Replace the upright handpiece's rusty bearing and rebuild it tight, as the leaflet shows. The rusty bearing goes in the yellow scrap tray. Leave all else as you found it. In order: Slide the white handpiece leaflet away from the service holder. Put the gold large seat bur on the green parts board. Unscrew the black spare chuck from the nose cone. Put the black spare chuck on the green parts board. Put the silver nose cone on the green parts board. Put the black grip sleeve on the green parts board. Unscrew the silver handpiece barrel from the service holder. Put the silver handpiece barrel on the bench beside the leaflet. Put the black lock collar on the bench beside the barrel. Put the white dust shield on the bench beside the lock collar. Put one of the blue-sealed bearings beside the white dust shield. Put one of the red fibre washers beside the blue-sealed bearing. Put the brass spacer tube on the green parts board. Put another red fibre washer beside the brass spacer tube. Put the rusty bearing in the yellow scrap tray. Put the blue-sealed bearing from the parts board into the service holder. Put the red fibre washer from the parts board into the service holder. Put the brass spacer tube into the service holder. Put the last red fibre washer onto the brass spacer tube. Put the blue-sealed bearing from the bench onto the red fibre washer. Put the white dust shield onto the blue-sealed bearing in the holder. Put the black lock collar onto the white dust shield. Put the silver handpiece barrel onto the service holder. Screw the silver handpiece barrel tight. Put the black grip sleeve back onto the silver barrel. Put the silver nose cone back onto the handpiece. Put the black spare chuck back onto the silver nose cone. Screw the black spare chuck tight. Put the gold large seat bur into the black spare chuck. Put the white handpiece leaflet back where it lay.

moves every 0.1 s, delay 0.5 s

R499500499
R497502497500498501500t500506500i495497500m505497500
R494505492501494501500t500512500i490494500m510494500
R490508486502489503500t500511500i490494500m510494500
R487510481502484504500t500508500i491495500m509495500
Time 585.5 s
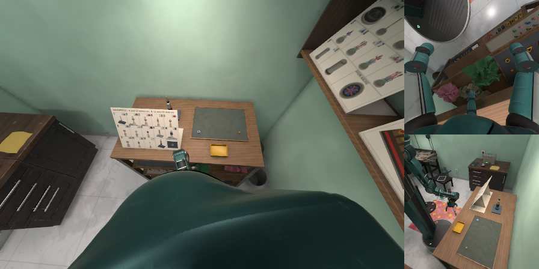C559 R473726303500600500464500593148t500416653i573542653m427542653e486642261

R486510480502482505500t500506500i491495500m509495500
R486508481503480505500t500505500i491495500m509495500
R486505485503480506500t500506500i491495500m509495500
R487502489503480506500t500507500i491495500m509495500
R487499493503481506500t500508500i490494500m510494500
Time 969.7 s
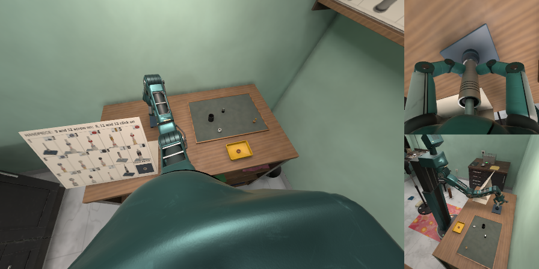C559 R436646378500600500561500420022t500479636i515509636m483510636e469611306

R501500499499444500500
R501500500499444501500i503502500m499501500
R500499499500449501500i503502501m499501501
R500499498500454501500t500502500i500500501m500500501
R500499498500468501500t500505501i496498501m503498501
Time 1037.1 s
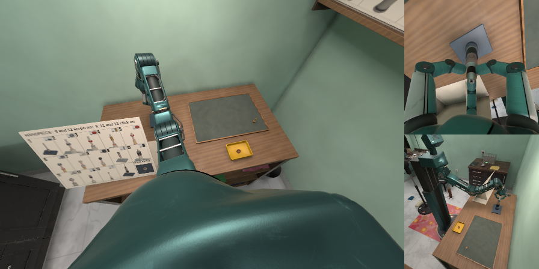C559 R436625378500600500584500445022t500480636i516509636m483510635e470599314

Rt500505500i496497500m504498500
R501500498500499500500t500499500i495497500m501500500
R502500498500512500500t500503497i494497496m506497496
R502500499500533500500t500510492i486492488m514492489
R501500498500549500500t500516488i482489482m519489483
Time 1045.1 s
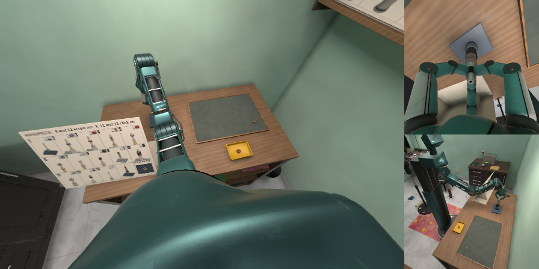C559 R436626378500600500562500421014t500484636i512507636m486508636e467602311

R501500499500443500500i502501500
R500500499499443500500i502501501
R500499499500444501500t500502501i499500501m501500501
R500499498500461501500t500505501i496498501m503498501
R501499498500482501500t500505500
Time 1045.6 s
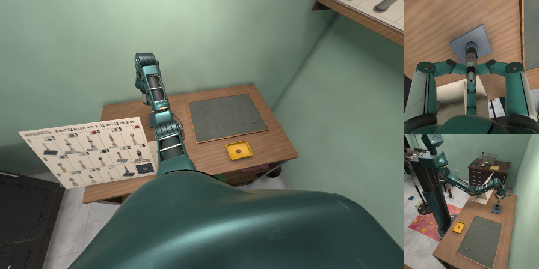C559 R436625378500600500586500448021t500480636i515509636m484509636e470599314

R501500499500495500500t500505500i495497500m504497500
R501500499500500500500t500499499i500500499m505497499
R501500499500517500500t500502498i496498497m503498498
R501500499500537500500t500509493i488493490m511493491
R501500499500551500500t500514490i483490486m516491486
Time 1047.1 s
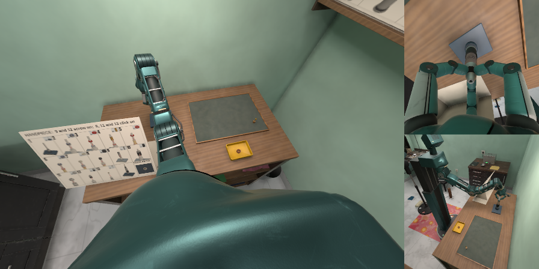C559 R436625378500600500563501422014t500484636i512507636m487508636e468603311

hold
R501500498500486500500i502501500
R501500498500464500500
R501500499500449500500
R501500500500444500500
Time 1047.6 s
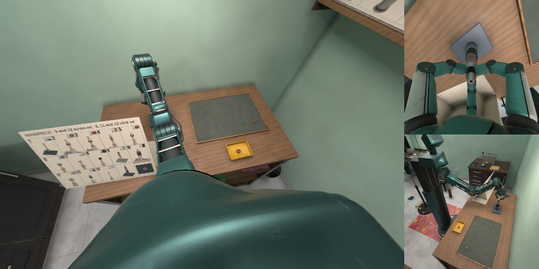C559 R436625378500600500562500422021t500480636i515509636m484510636e467602311

R501500499500443500500
R501500499500443501500t500501500
R500499498500457501500t500505500i496498500m504498500
R500499499500478501500t500505500
R500500499t500505500m504498500
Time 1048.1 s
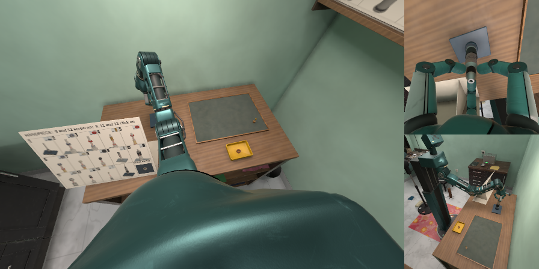C559 R436625378501600500593500463024t500480636i518510636m482510636e470597316

R501500499500499500500t500498500i496498501m504498501
R501500499500513500500m499500500
R501500499500533500500t500505497i495497497m505497496
R501501498500549500500t500513492i487493488m514492488
R500500498500556500500t500518487i481489481m521488481
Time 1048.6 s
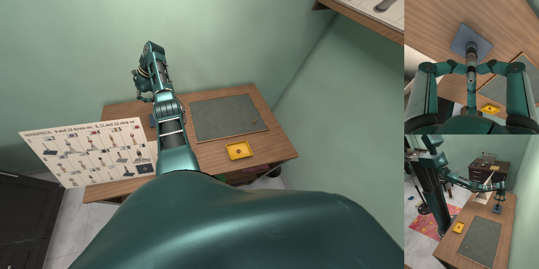C559 R436626378500600500595500532017t500483637i515508636m485509636e471584321

R500499498500558500500t500517487i481489481
R500499498500558500500i481489482m521488482
R500499499501548501500t500510494i488493491m512493491
R500499499501526500500t500501499i499499499m502499499
Rt500499500i501500500m499500500
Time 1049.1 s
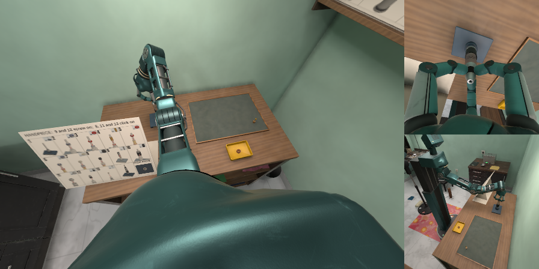C559 R436626378500600500599500483014t500484636i512507636m487508635e471596316

R500499500500499500500t500498500i501501500m499501500
R500499499500488500500t500498500i501501500m498501500
R500500499500468500500t500497499i502501499m498501499
R501500499500451500500i502501499m498501499
R501500499500444500500t500499500
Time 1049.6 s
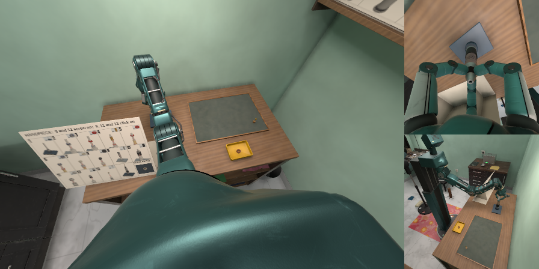C559 R436626378500600500561500421015t500483636i513507636m486508636e467603311

R501500499500443500500i502501500
R501500499500443500500i502501501m499500501
R500499499499453501500t500505500i497498501m503498501
R499499499499473501500
Rt500505500i496498500m504498500
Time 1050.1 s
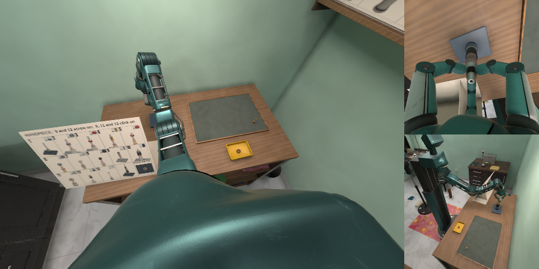C559 R436626378500600500591500459022t500480636i515509635m483510635e471597315

R501500498500498500500t500499500i496497500m502499500
R502499498501509500500t500504497i493496495m507496495
R502500499500529500500t500511492i485491487m515491488
R501500498500546500500t500513491i485491486m515491487
R501499498500555500500t500513491i484491486m516491487
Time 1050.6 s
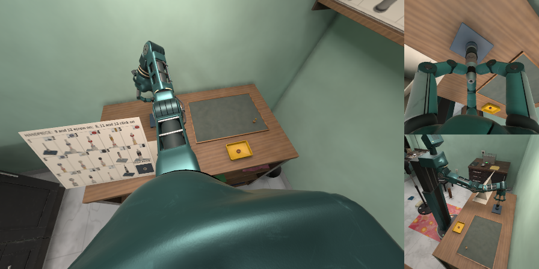C559 R436626378500600500595500532017t500483636i514508637m485509636e471583321

R500499498501558500500t500515490i482490484m518490485
R500499499501559500500t500516488i480488482m519489483
R500499499501552501500t500511493i486492489m514492490
R500499499501531501500t500503499i496498498m504498498
R500499499500510500500t500499500i501500500m499500500
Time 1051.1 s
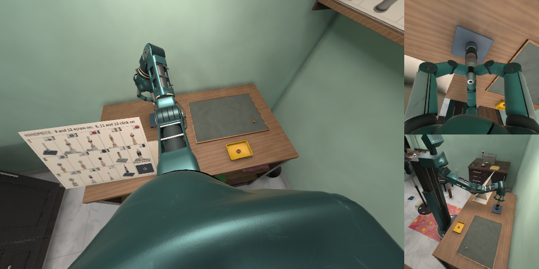C559 R436626378500600500599500488014t500484636i512507636m487508635e471596316

Rt500498500i501501500m499501500
R500500499500492500500t500498499i502501499m499501499
R500500499500472500500t500497499i502501499m498501499
R501500499500453500500i502501499
R501500499500444500500t500499500
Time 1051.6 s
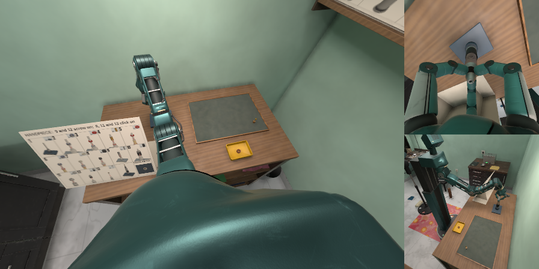C559 R436626378499600501561501421014t500484636i512507636m487508636e467603311

R501500499500443500500i502501501
R501499499500443500500t500500501i502501501m499501501
R500499499500450501500t500504501i497499501m502499501
R500499499499469501500t500505501i496498500m503498501
R500500498500487500500t500505500i496498500m504498500
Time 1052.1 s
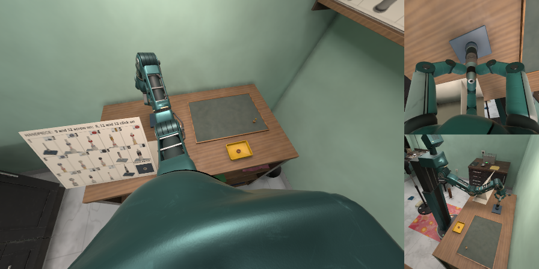C559 R436626378500600500590500455021t500480635i515509636m484509635e470598315

R501500498500497500500t500499500i496497500m504498500
Rt500504497i494497496m505497496
Rt500511492i486492488m513492489
R501500499t500515489i482489483m518490484
Rt500512492i485491488m514492489
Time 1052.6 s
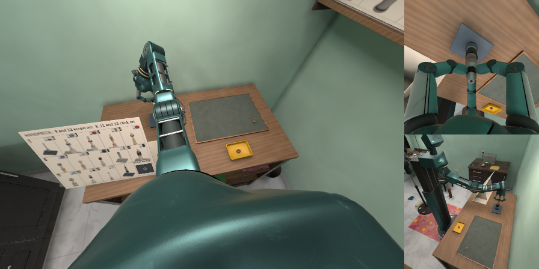C559 R436625378500600500595500531017t500483637i514508637m485509637e471583321

hold
Ri485491488
hold
R501498499
hold
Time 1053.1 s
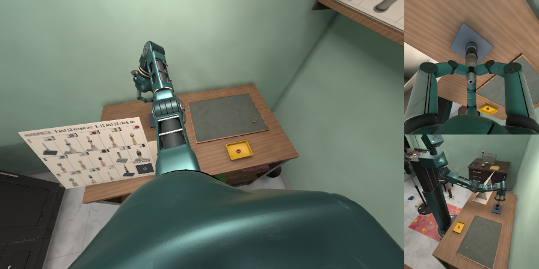C559 R436626378500600500595500533014t500484636i513507636m487507635e471583321

hold
R501498499500521500500t500513491i483490485m516491487
R501498499500542500500t500516489i480488482m519489484
R501498499501555500500t500516488i480488481m520488483
R501498499501558500500i480488480
R501498499501559500500i479487480m520488482
R501498499500557501500t500514489i482489483m517490485
R501498499501540501500t500506496i492495494m508495495
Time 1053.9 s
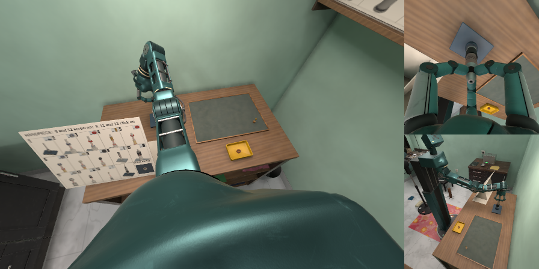C559 R436626378500600500599500515013t500484636i513507636m487507635e471590319

Rt500499500i500500501m501500500
Ri501501500m499500500
R501499500500497500500t500498500i502501500m499501500
R501500499499480500500t500498499i502501499m499501499
R501501499499460499500t500496499i503502499m498501498
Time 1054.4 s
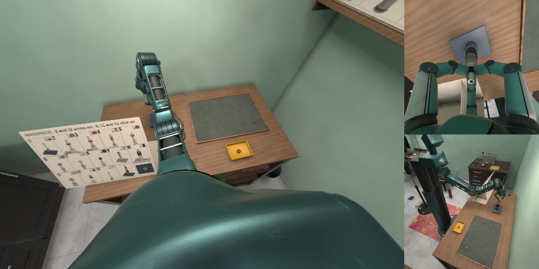C559 R436626378500600499567500425013t500485636i513507636m487508636e468603311

R501501499500447499500t500498500
R501500499500443500500
R500500498499442501500m499500500
R500499498499444501500t500502500i499500500m500500501
R500499498500461501500t500505500i496498500m503498501
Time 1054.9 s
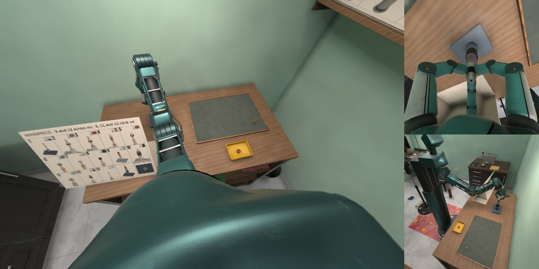C559 R436625378500600500574500433019t500481636i515509636m484509637e469601313

R500499499500482501500t500505500i496498501
R501500499500495500500t500499500i496498500m504498500
R502500499500500500500i496498500m504498500
R502500499500517500500t500505497i494497496m506496496
R501500499500537500500t500513493i486492489m514492489
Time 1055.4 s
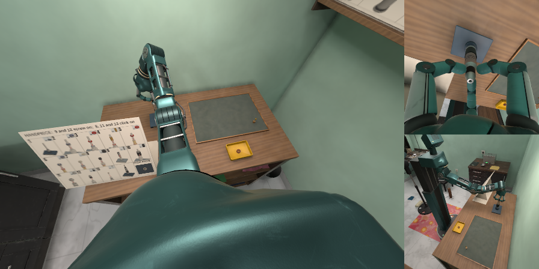C559 R436625378500600500597500524022t500481636i516510636m483510636e471585321

R500501498500551500500t500514491i485492487m515491487
R500500498500557500500t500514490i484491486m517490485
R500500498501558500500t500516489i483490484m519489483
R500500499501558500500t500516488i482489483m520489482
R499499499501544501500t500508495i490494493m510494493
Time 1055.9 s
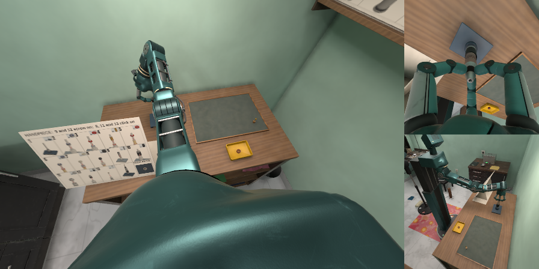C559 R436625378500600500598500517014t500482636i512507636m487508636e471589319

R499499500501521501500t500499500i499500500m501500500
Ri501500500m499500500
R500500500500499499500t500498500i501501500m499501500
R500500499499484499500t500498499i502501499m499501499
R500500499499463499500t500497500i502501499m498501499
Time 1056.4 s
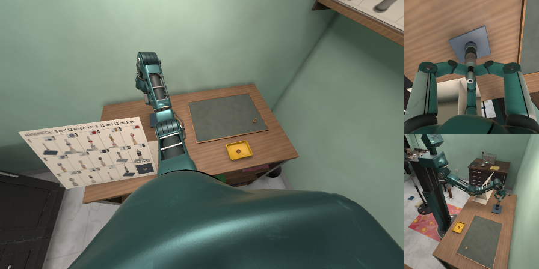C559 R436625378500600500569500427013t500483636i511507635m487508636e468603312

R500500499500448500500t500498500i502501499
R501500499500444501500i501501500
R501500499500443501500i503502500
R501499499500443500500t500501500i501501501
R499499499500456500500t500505500i497498501m504498500
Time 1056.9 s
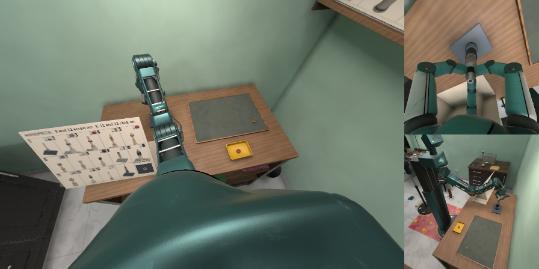C559 R436625378500600500572500430019t500481636i514508636m484509636e469601313

R500499499499478501500i497498501m504498501
R501500498500493501500t500505500i496498500
R502500498500499500500t500499500i496498500m499500500
R501500499500513500500t500503498i495497497m505497496
R501500499500534500500t500510493i487493489m514492489
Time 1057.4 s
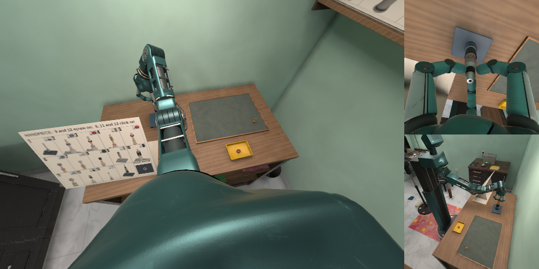C559 R436625378501600501598499521022t500480636i516509636m483510636e471585321

R501500498500549500500t500515489i482490483m520488483
R501500498500556500500t500513491i485491487m517490487
R500499498500558500500t500514490i483490486m518489485
R500499498501558500500t500515489i482489484m520488483
R500499499501547500500t500509494i489494491m512493491
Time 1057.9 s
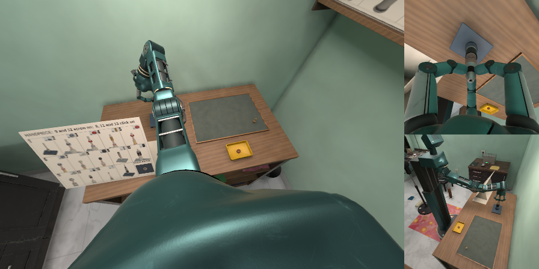C559 R436625378500600500598500521015t500483636i512507636m486508636e471589319

R500499499501525500500t500501499i499499499m502499499
Rt500499500i501500500m499500500
Rt500498500i501501500m499501500
Rt500498500i501501500m498501500
R500500499t500497499i502501499m498501499
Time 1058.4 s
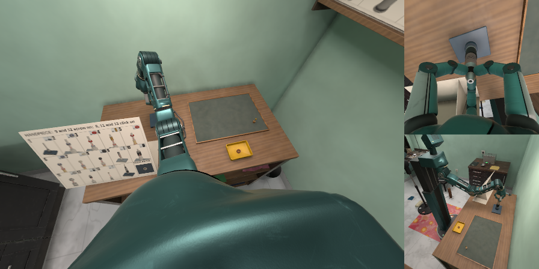C559 R436626378500600500571500430013t500484636i511507635m486508636e468602312

hold
R500500499500489500500t500499500
R501500499500468500500i503502501
R502500499500451500500t500500501m499500501
R501500499500444500500
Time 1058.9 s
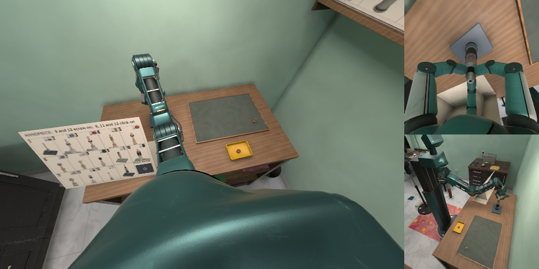C559 R436625378500600500562500421019t500481636i514508636m484509636e467602311

R500500499500443501500
R500500499499443501500
R500499499500454501500t500505500i496498500m504498500
R500498499500474501500
R501500498500491500500t500505500i496498500m504498500
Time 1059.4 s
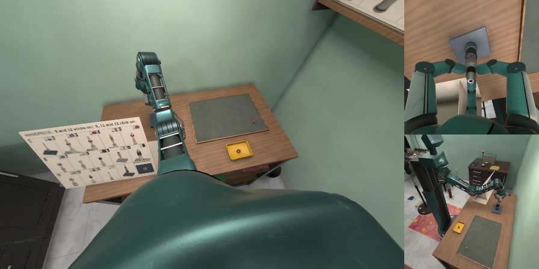C559 R436625378501600500591500459023t500480636i517510636m483510636e470597315

Rt500499500i496498500
R501500499500509500500t500500499i499500500m501500500
R501500499500529500500t500506496i492495494m508495494
R501500499500546500500t500512492i486492488m515491488
R501500498500555500500t500514491i485491487m516490486
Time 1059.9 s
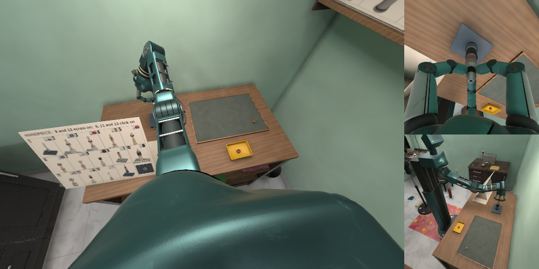C559 R436625378500600500595500532017t500483637i514508636m485509637e471583321

R500499499501558500500t500514490i484490486m518490485
R500499499501559500500t500516489i482489484m520488483
R500499499501552501500t500511493i487492490m514492489
R500499499501530501500t500502499i497498498m504498498
Rt500499500i501500500m499500500
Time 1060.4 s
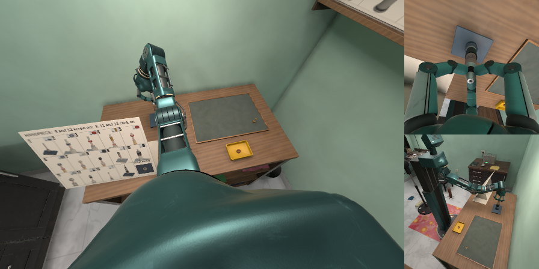C559 R436626378500600499599500488014t500484636i512507635m487508636e471595316

Rt500498500i501501500m499501500
R500500500500492499500t500498499i502501499m498501499
R500500499499472499500t500498499i502501499m498501499
R501500499499453499500t500498500i502501500
R501500499500444500500t500499500
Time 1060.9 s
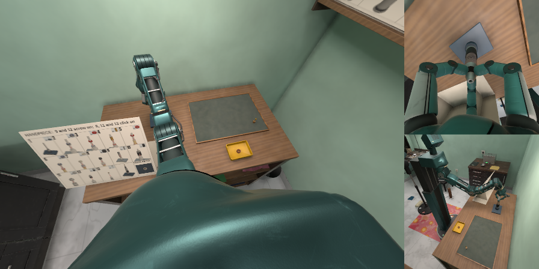C559 R436626378499600500561501421014t500483636i512507636m486508636e468603311

R501500499500443501500i502501500m499501500
R501500499500443501500i502501501
R500499499500450501500t500504501i497498501m503498501
R500499499500469501500t500505501
Ri496498500m504498500
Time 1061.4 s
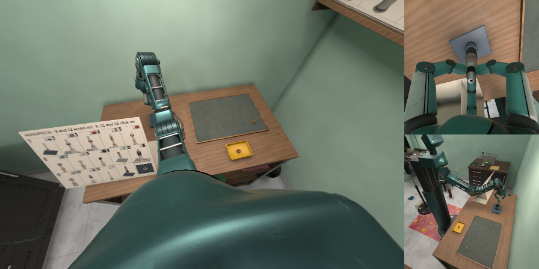C559 R436626378501600500589499455021t500480636i515509635m484510636e470598315

R502500498500498500500t500498500i495497500m501500500
R502500498500505500500t500504497i494497496m506497496
R501500499499524500500t500511492i486492488m514492489
R501500498499544500500t500517488i481489481m520488482
R501499498500555500500t500517487i480488481m521488481
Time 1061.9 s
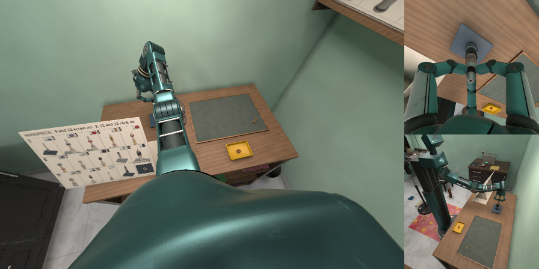C559 R436625378500600500595500531017t500483637i514508637m485509637e471584321

R500499498501557500500t500517488
R500499498501558500500
R500499499501555500500t500513492i484491487m517490487
R500499499501536500500t500504497i494496496m506496496
Rt500499500i501500500m500500501
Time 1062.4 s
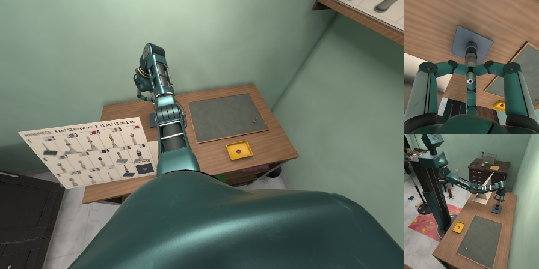C559 R436626378500600499600500491013t500484636i512507636m486508636e471595317

Rt500498500m499501500
R500500499500495500500i502501499m498501499
R500500499500476500500t500498499i502501499m498501499
R500500499500456500500t500497499i502501499m498501499
R501500499500445500500t500498500i502501500
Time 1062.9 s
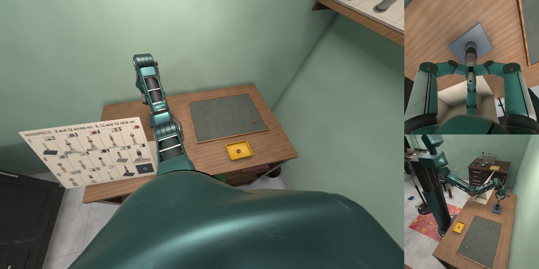C559 R436626378500600500561500421014t500484636i512507636m486508636e467603311

R501500499500443500500
R501500499499443501500i502501501m500500501
R500499499499447501500t500503501i498499501m501499501
R500499499500464501500t500505501i496498501m503498501
R500499498500484501500t500505500m504498500
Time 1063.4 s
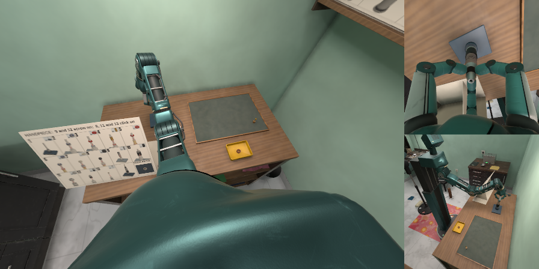C559 R436626378501600500588499452021t500480635i515509636m483510636e470598315

Rt500502500i495497500m504497500
R502500498500500500500t500500499i498499499m501500499
Rt500507495i490494492m509495493
Rt500514490i483490484m516491486
R501499498500504500500t500518487i478487479m521488481
